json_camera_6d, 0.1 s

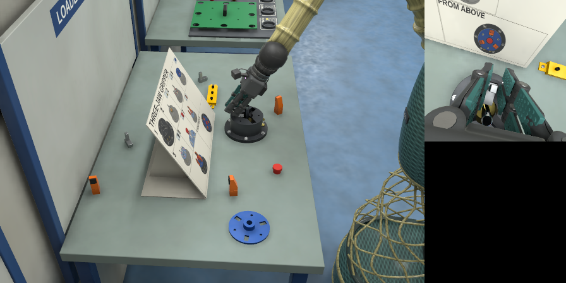R 72 -115 1484, -50 65 57, 6 -63 77, 19. Base. Camera 944, 0 -77 -63
{"arm": {"position": [0.072, -0.115, 1.484], "rotation": [-0.864, -0.422, -0.274, 0.064, -0.632, 0.773], "gripper": 0.019}, "base": [0.000, 0.000, 0.000]}

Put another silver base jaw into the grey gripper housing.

{"arm": {"position": [0.072, -0.127, 1.475], "rotation": [-0.864, -0.423, -0.273, 0.064, -0.631, 0.773], "gripper": 0.019}, "base": [0.000, 0.000, 0.000]}
